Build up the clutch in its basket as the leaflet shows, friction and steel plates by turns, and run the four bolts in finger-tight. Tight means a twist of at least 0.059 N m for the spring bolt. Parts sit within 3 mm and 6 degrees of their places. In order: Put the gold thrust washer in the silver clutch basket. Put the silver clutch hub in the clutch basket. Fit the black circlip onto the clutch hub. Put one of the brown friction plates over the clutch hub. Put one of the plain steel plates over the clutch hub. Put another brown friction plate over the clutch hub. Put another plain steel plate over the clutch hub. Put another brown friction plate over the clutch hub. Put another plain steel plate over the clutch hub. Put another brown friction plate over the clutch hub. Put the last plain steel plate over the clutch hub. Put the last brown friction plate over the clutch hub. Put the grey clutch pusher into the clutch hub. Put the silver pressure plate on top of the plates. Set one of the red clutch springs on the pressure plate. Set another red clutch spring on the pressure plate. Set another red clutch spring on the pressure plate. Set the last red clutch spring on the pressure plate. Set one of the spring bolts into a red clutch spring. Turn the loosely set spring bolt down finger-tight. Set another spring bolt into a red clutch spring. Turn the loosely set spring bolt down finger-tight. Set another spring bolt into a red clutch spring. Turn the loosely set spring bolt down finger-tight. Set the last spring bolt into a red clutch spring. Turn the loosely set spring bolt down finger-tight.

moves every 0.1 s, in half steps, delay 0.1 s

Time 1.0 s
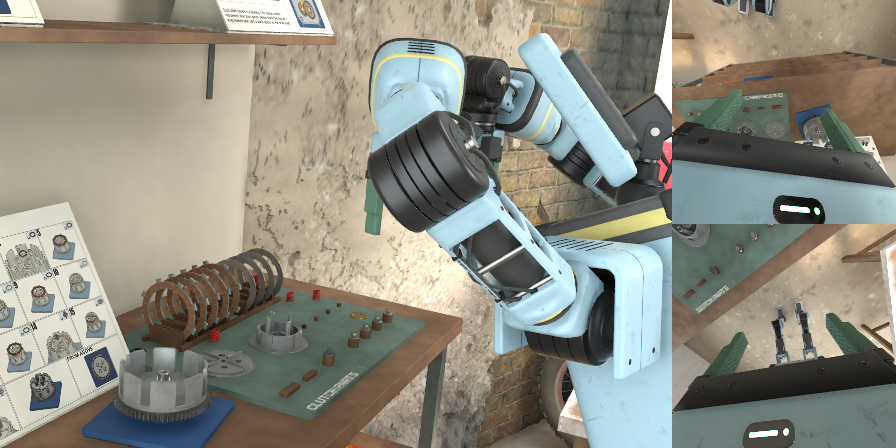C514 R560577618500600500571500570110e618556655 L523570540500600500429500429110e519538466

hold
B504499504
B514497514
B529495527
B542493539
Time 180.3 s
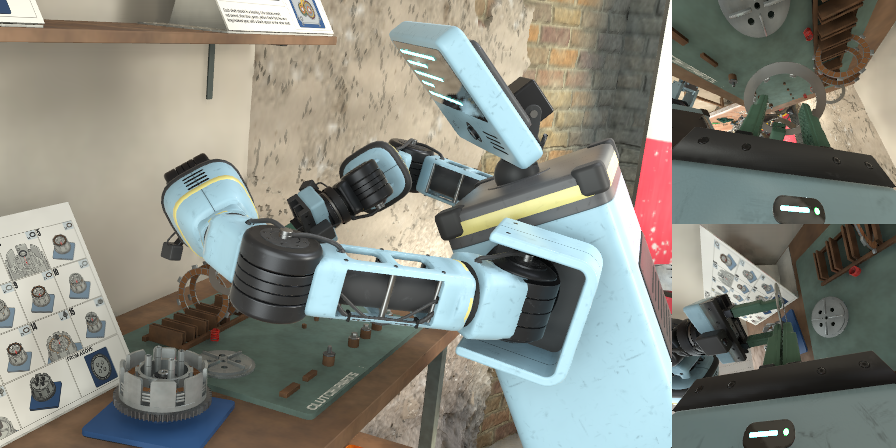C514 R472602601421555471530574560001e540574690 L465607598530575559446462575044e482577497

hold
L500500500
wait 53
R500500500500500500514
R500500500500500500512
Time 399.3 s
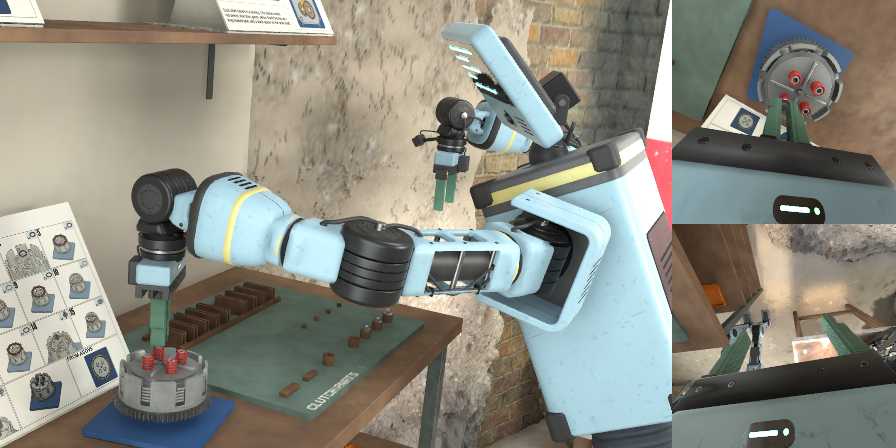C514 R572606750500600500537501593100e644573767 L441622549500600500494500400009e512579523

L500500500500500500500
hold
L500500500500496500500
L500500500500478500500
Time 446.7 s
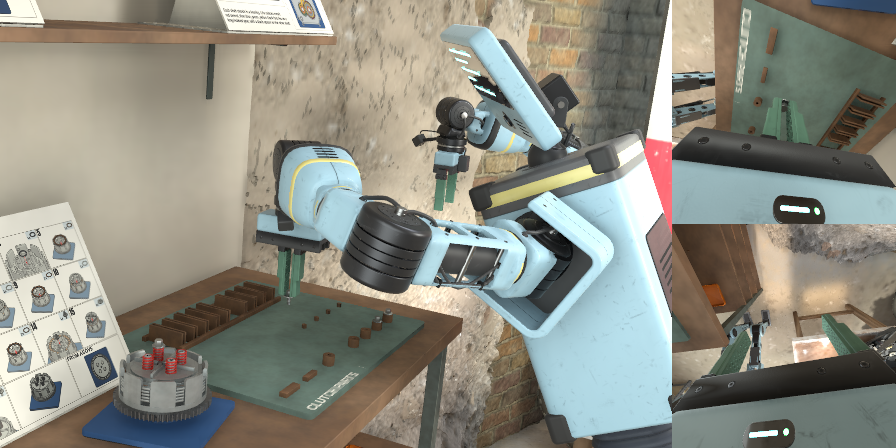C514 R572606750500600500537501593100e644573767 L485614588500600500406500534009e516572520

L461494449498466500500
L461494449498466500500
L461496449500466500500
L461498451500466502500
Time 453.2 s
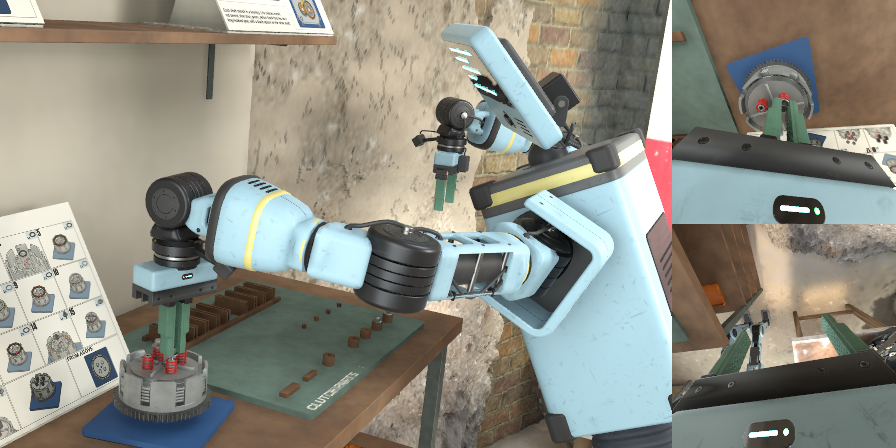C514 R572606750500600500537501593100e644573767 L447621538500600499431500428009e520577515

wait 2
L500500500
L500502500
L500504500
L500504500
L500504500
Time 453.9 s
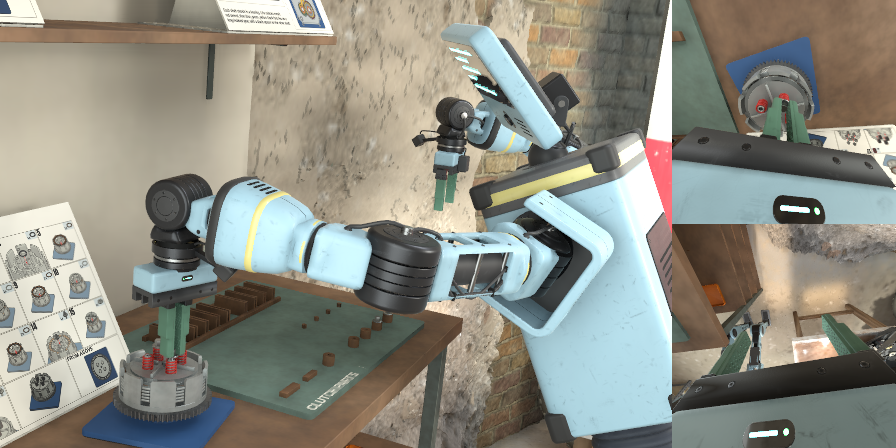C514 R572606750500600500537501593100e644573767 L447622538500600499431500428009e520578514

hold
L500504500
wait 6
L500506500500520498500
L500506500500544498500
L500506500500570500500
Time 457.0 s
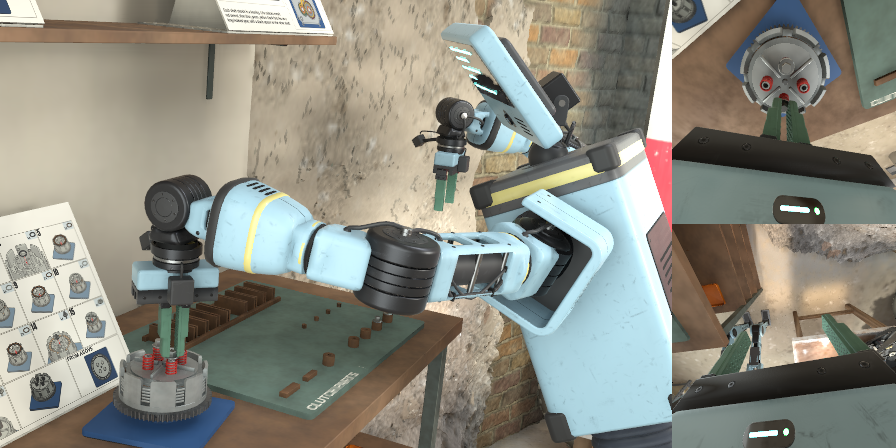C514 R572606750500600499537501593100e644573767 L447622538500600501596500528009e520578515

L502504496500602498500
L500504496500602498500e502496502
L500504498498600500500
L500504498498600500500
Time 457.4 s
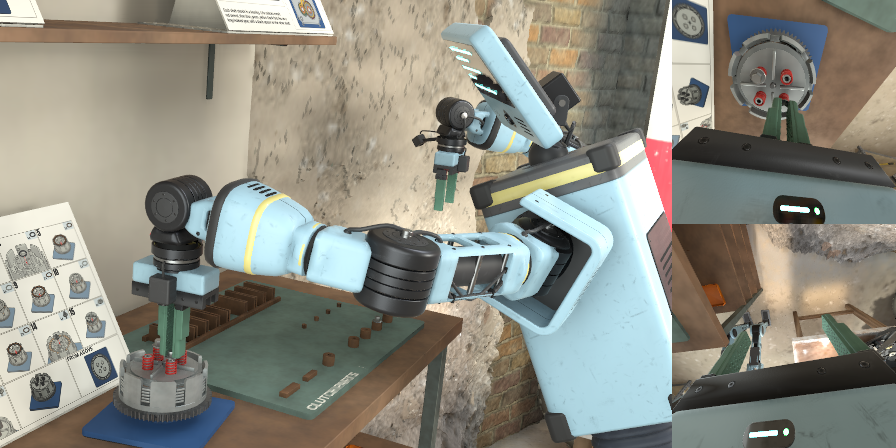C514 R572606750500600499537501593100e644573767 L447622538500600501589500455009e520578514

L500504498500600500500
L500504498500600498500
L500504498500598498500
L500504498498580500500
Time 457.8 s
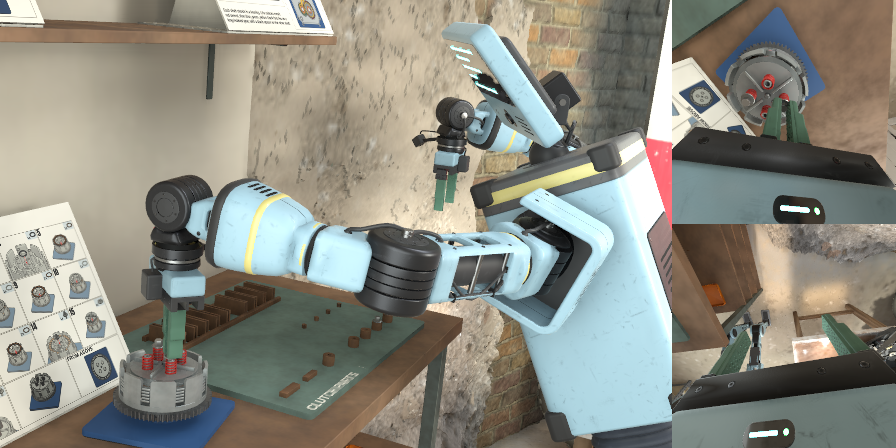C514 R572606750500600499537501593100e644573767 L447622538500600501535500406009e520578514

L500504498500558500500
L498504498500532500500
hold
hold
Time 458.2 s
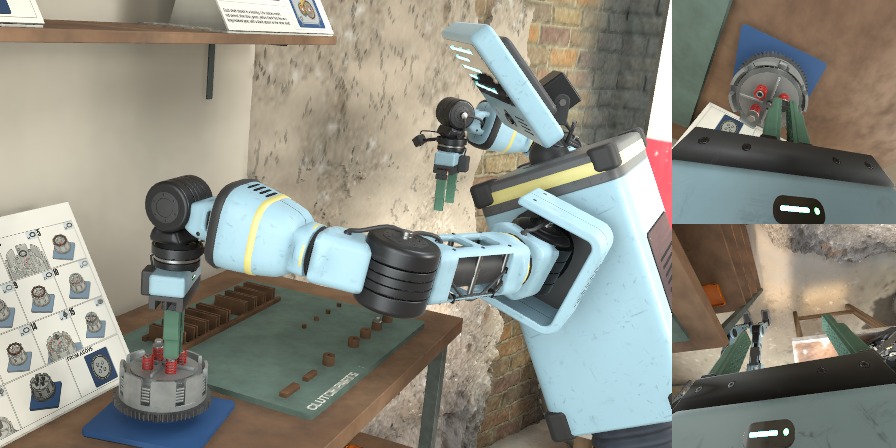C514 R572606750500600499537501593100e644573767 L447622538500600500491500400009e520579514

L500502498500500500515
L500500498500496500510
L500498500500476500500
L500498502500454500500
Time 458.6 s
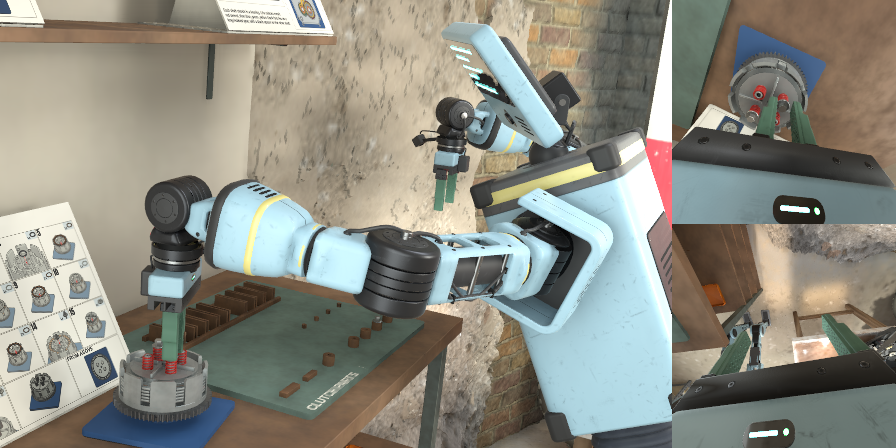C514 R572606750500600500537501593100e644573767 L447622538500600500491500400019e520579514

L500498502500426500500
L500500500500404500500
L500500500500394500500
L500500498500392500500
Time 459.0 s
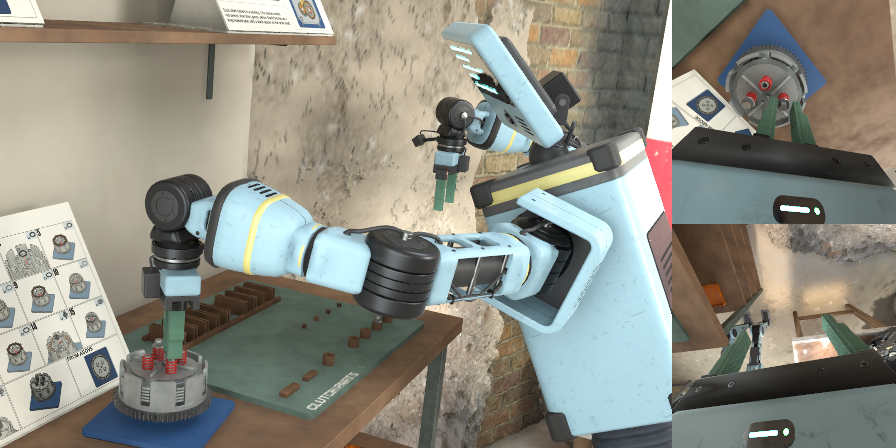C514 R572606750500600500537501593100e644573767 L447622538500600500541500409019e520579514

L500500500500392500500
L500500500500392500500e500496500
L500500500500394500500
L500500500500392500500
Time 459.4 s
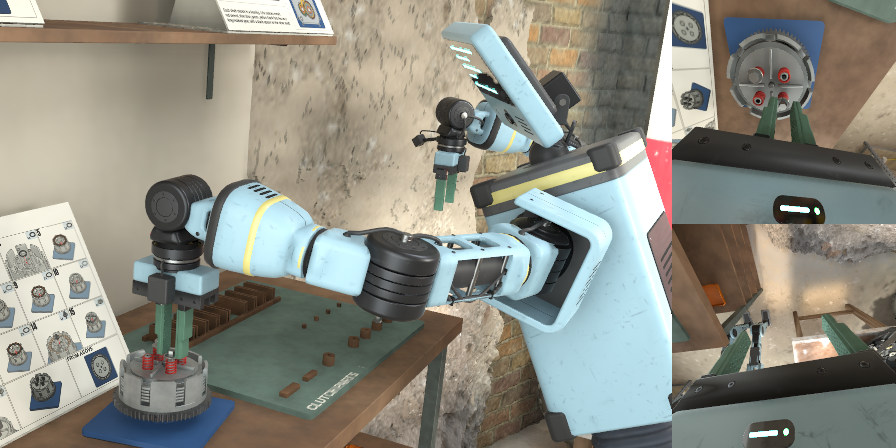C514 R572606750500600500537501593100e644572767 L447622538500600500591500458019e520579514

L500502500500392500500
L500500500500392500500
Re500500498 L500500500500394500500e500494500
L500500500500392500500
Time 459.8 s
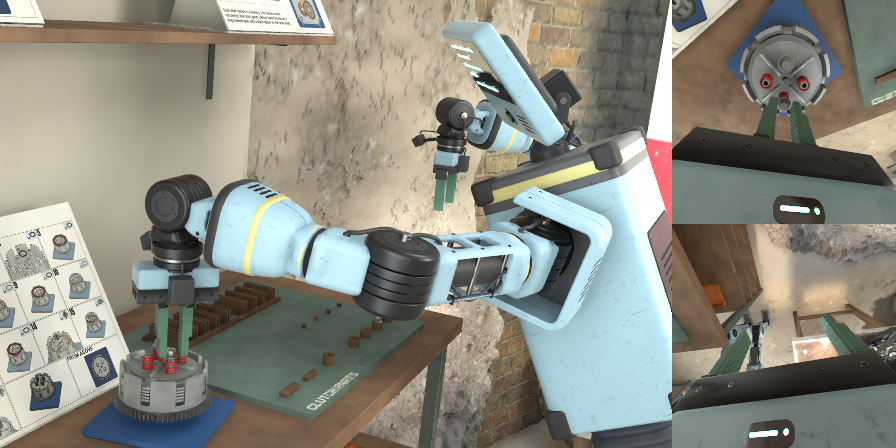C514 R572606750500600500537501593100e644572767 L447622538500600500589500545019e520580515

L500498500500392500500
L500500500500392500500
L500502500500392500500
L500500500500394500500
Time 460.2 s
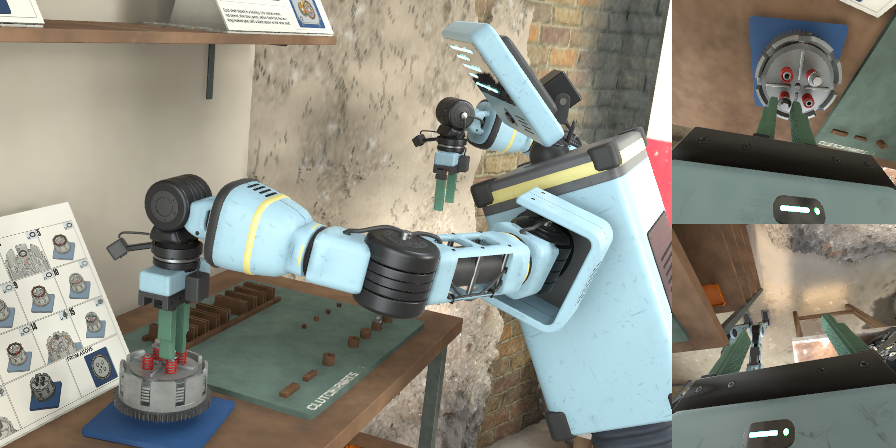C514 R572606750500600500537501593100e644572767 L447622538500600500529500596019e520579515

L500500500500394500500
Re500500498 L500500500500392500500e500494500
L500500500500392500500
L500498500500392500500
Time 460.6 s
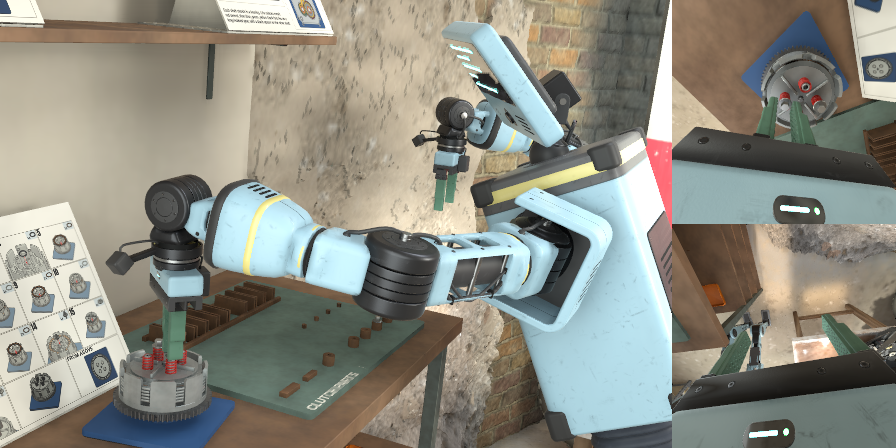C514 R572606750500600500537500593100e644572767 L447622538500600500451500587019e520579515

L500500500500394500500
L500502500500392500500
L500500500500392500500
L500500500500396500500
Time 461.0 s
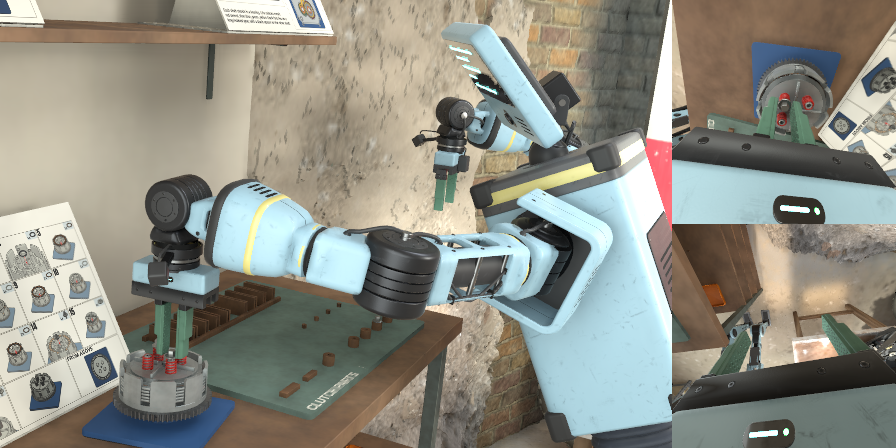C514 R572606750500600500537500593100e644572767 L447622538500600500403500525019e520579514

L500500500500414500500e500494502
Re498508502 L500500500500440498500
L500500500500468500500
hold
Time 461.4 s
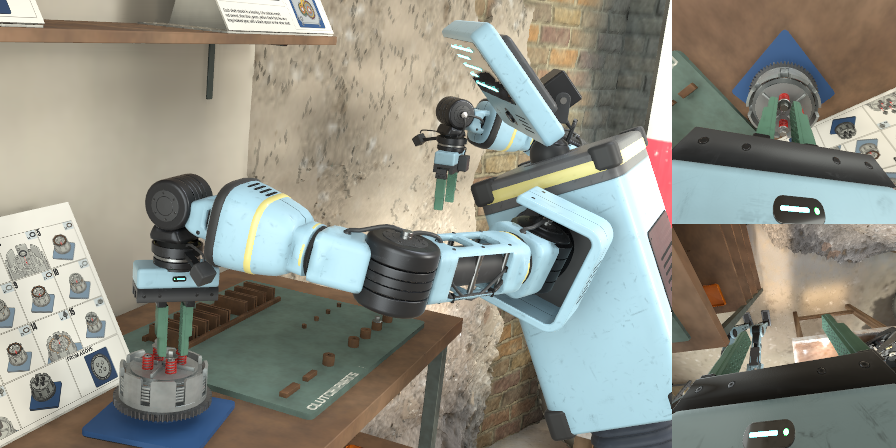C514 R572606750500600500537501593100e644572767 L447622538500600500407500463019e520579515

hold
hold
hold
L500500500500500500481
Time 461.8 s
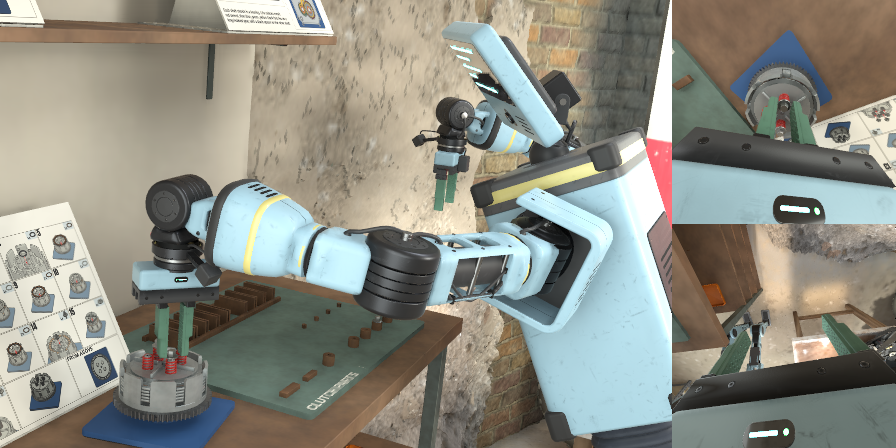C514 R572606750500600500537501593100e644573767 L447622538500600500409500459019e520579514

hold
L500500500
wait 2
L500502500
L500502500500504500500
L500502500500522500500
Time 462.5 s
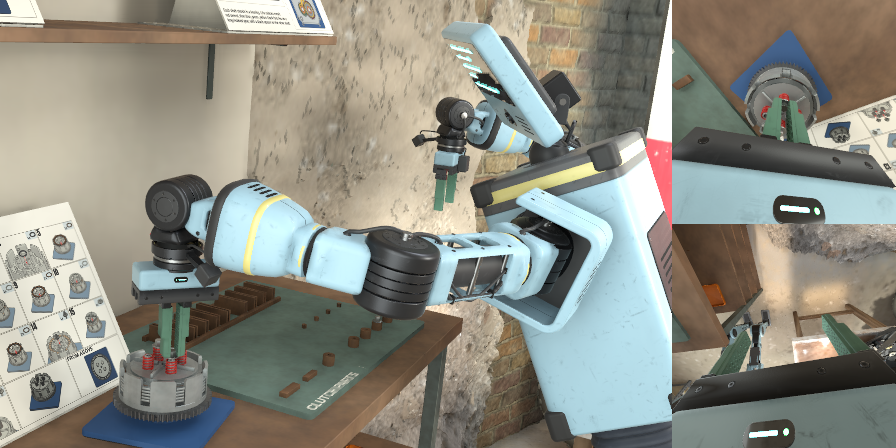C514 R572606750500600500537501593100e644573767 L447622538500600500409500459009e520579514

L500502500500546500500
L500502500500574500500
Re500500498 L500502500500596500500e500494500
L500502500500604500500
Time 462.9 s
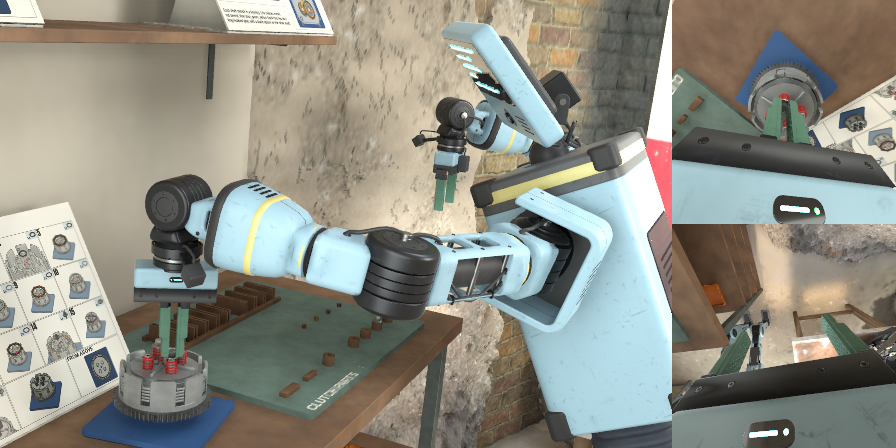C514 R572606750500600500537501593100e644573767 L447622538500600500400500491009e520579514

L500502500500606500500
L502502500500608498500
L502502500500608498500
L502502500500608500500
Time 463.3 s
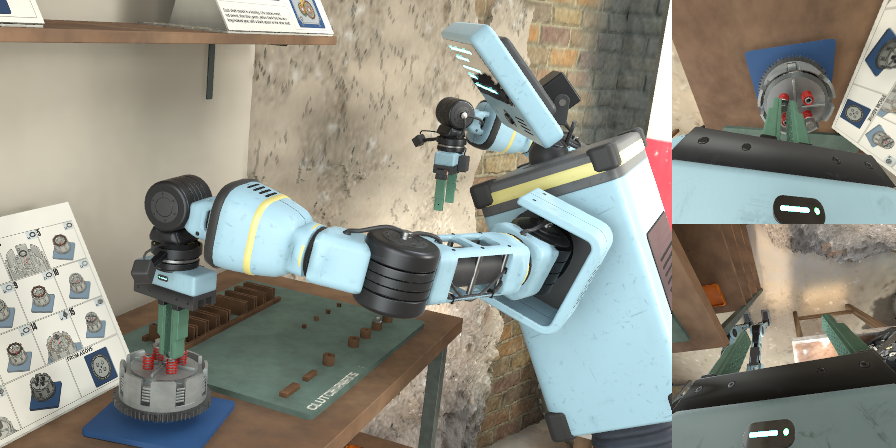C514 R572606750500600500537501593100e644573767 L447622538500600500424500564009e520579515

L502502500500608500500
L502502500500608500500
L502502498500608500500e502496500
L502502498500608500500
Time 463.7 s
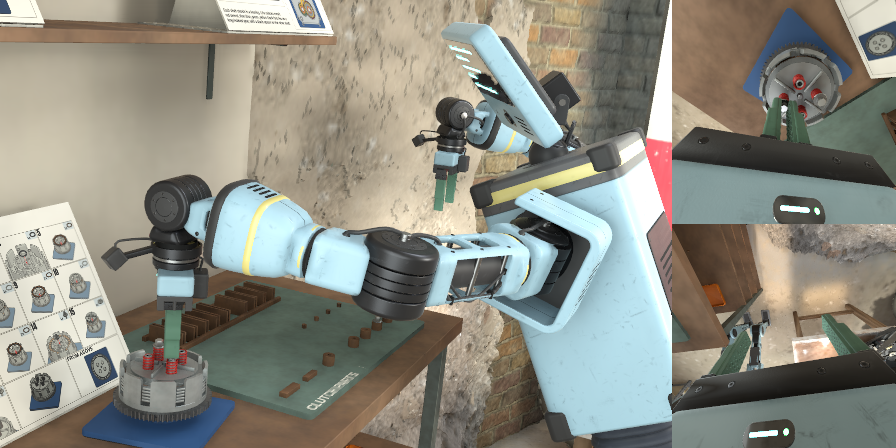C514 R572606750500600500537501593100e644573767 L447622538499600500494500600009e520580515

L502500498498606498500
L502500498498606498500
L502500498500608500500
L502500498500608500500
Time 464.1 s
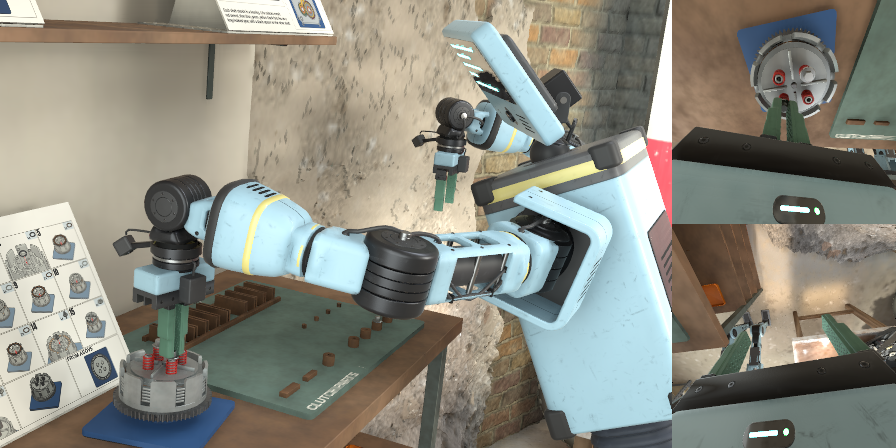C514 R572606750500600499537501593100e644572767 L447622538500600500568500574009e520579515

Re500500498 L502500496500608500500e502494500
L502500496500608498500
L502500496500608500500
L502500498498606500500
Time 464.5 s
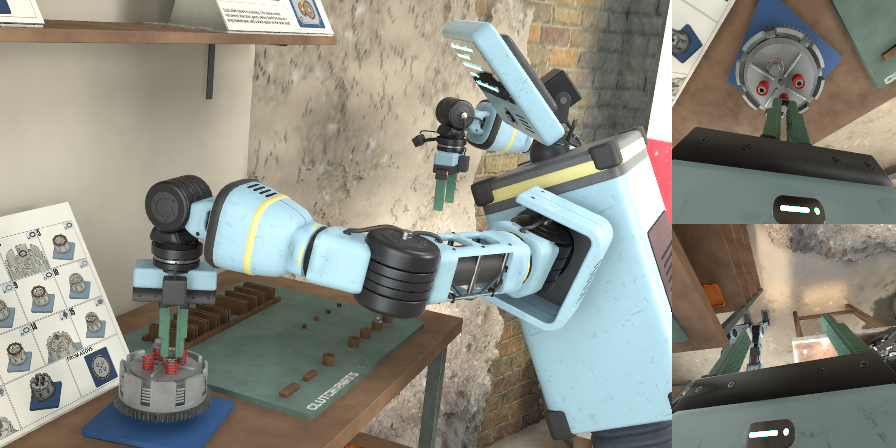C514 R572606750500600499537501593100e644572767 L447622538500600501600500502009e520579514

L500500498498606500500
L500500498498608500500
L500500498500608500500
L500500498500608500500
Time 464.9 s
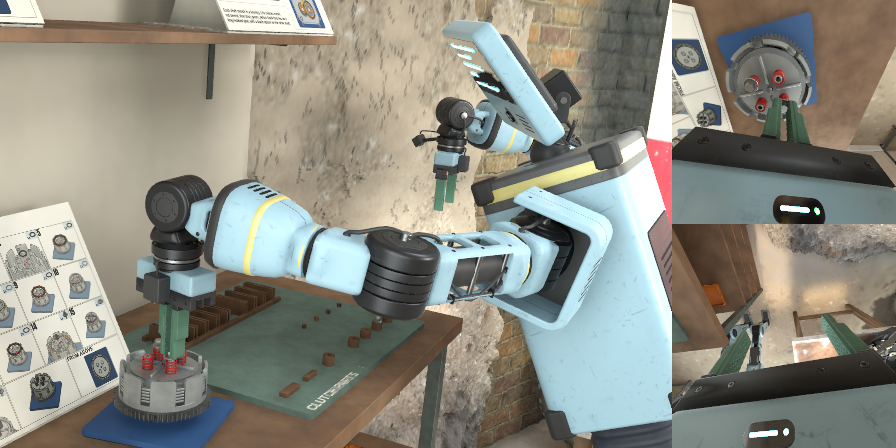C514 R572606750500600499537501593100e644572767 L447622538500600500578500437009e520579514

Re500500498 L500500498500604500500e500494500
L500500498498586500500
L500500498498560500500
L500500500500532500500
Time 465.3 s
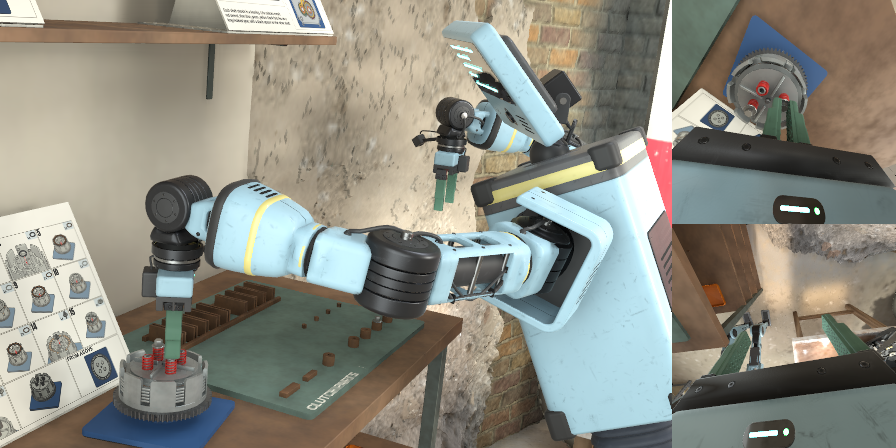C514 R572606750500600500537501593100e644572767 L447622538500600500505500400009e520579514

L500500500500512500500
hold
hold
L500500498500498498514
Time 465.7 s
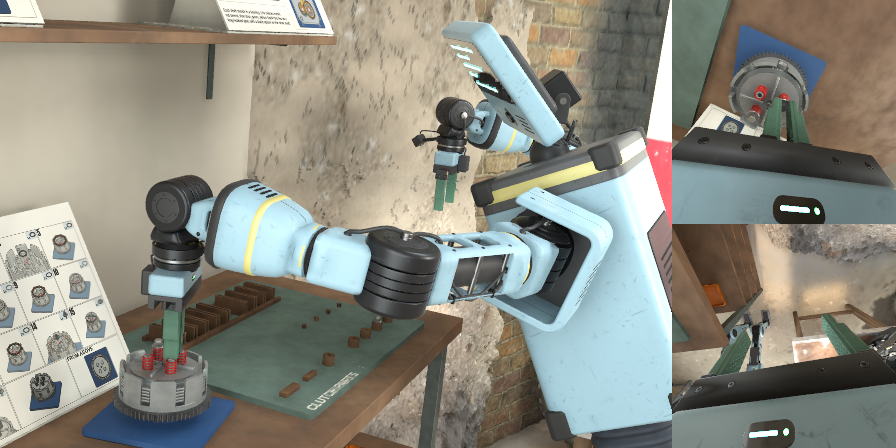C514 R572606750500600500537501593100e644572767 L447622538500600500490500401009e520579514

L500500498500498498510
L500500500500500500500
hold
L500500500500496500500
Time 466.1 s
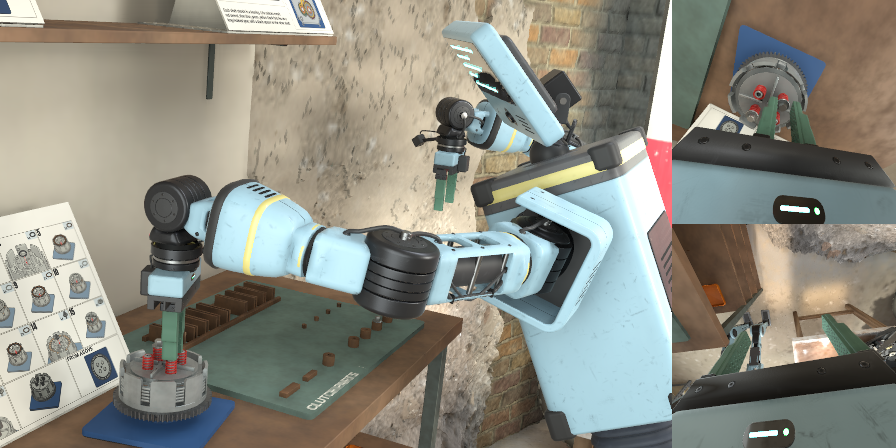C514 R572606750500600500537501593100e644572767 L447622538501600500490500400019e520579514

L500500500500478500500
L500500500500454500500
L500500500500426500500
L500500500500404500500
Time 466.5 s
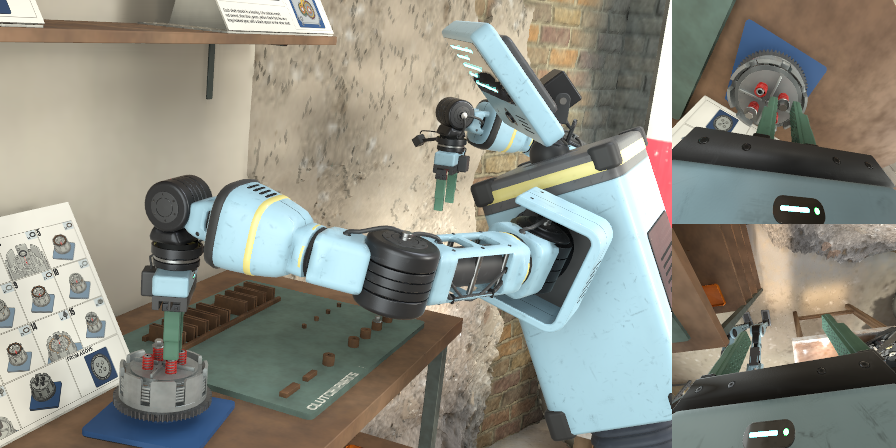C514 R572606750500600500537501593100e644572767 L447622538500600500508500400019e520579514

L500500500500394500500
L500500500500392500500
Re500500498 L500500500500392500500e500494500
L500500502500392500500
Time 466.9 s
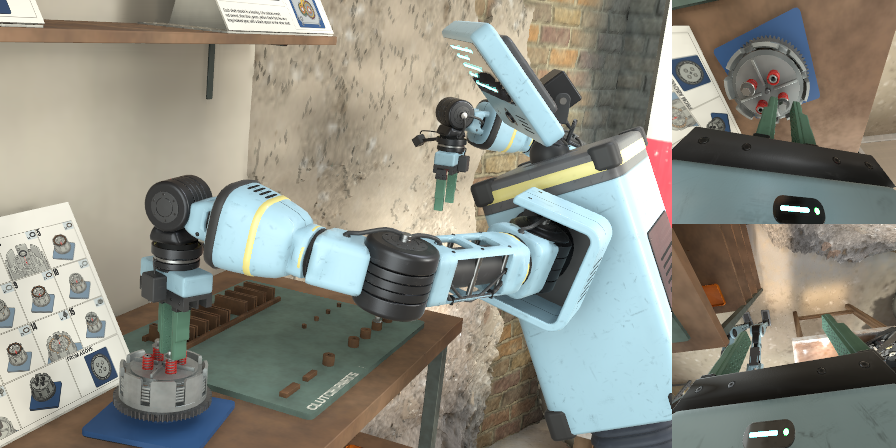C514 R572606750500600500537501593100e644572767 L447622538500600500574500433019e520580515

L500500502500392500500
L500500500500392500500
L500500498500394500500
L500500500500392500500
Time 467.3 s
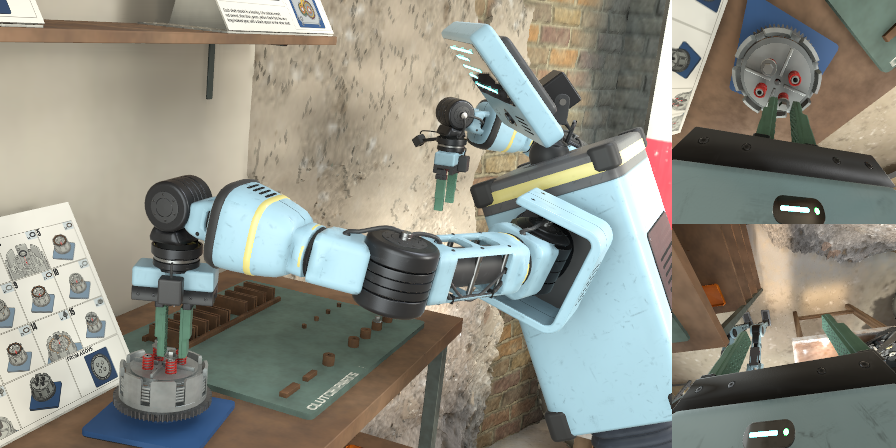C514 R572606750500600500537501593100e644572767 L447622538500600500600500507019e520579515

L500500500500392500500e502496500
Re498502500 L500500500500392500500
L500500500500392500500e502498500
Re498504500 L500502500500394500500
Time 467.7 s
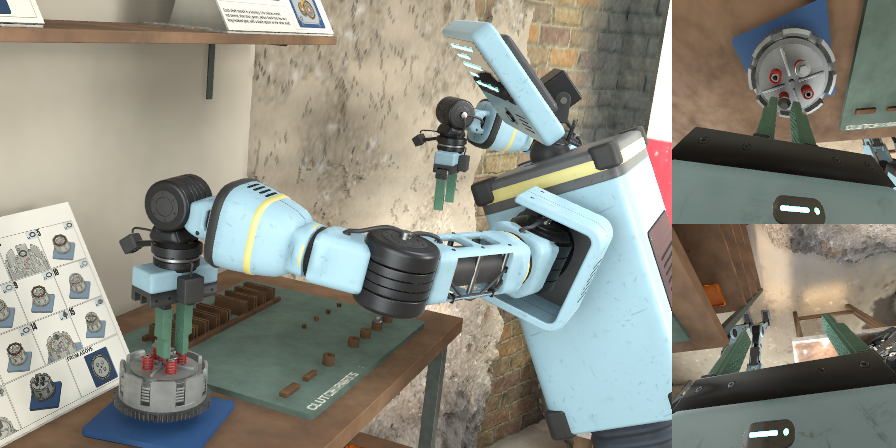C514 R572606750500600500537501593100e644572767 L447622538500600500564500577019e520579515

L498498500500392502500e502494500
Re498508502 L502504498498392500500
L500498500500392500500
L500504500500392498500
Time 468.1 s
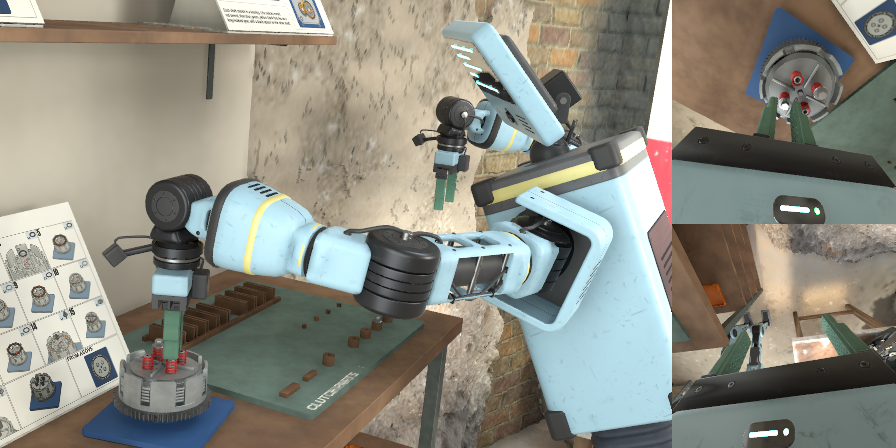C514 R572605750499600500537501593100e644572767 L447622538499600500489500599019e520579514

L500498500500392500500
L500498500500392500500
Re500500498 L500500500500394500500e502494500
L500500502500394500500
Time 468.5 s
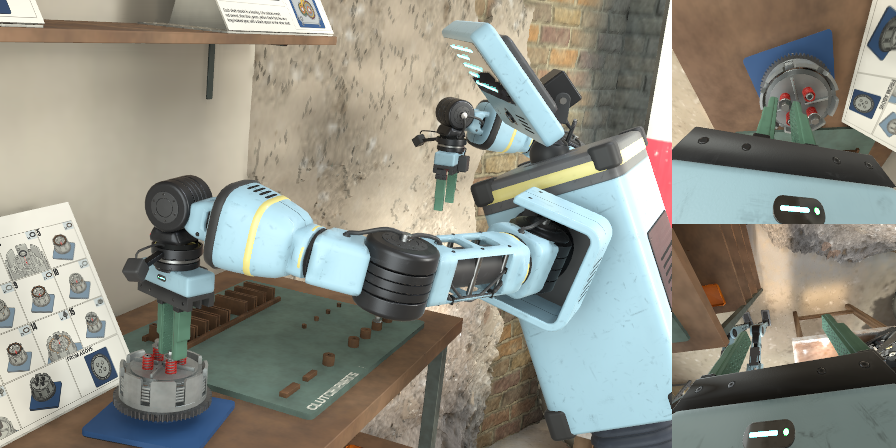C514 R572606750500600500537501593100e644573767 L447622538500600500421500561019e520580515

L500500502500392500500
L500500500500396500500
L500500498500416500500
L500500500500438500500
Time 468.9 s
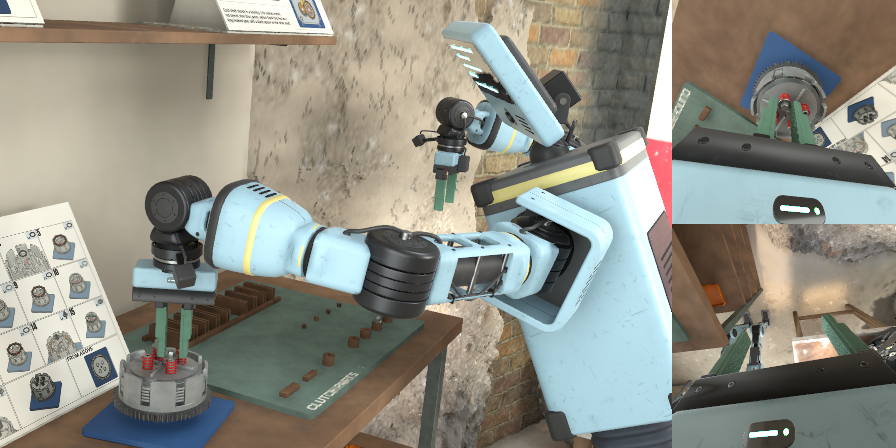C514 R572606750500600499537501593100e644573767 L447622538500600500401500486019e520579515

L500500500500466500500
hold
hold
L500500500500500500481
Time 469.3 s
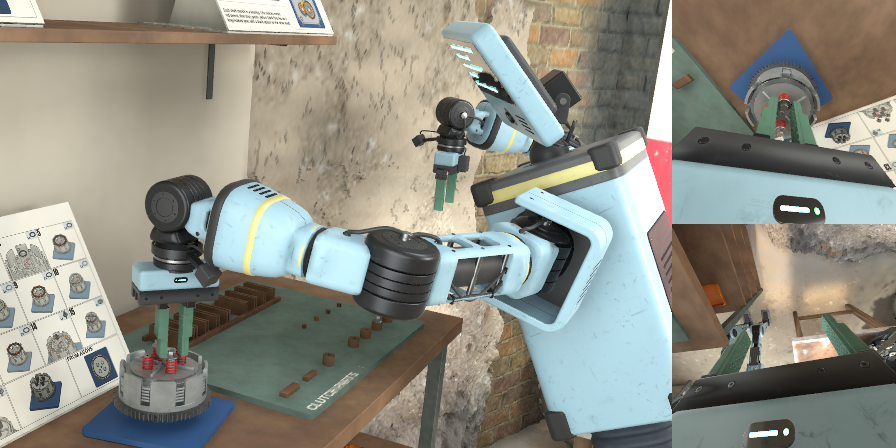C514 R572606750500600500537501593100e644573767 L447622538500600500409500458019e520579514

hold
hold
hold
hold
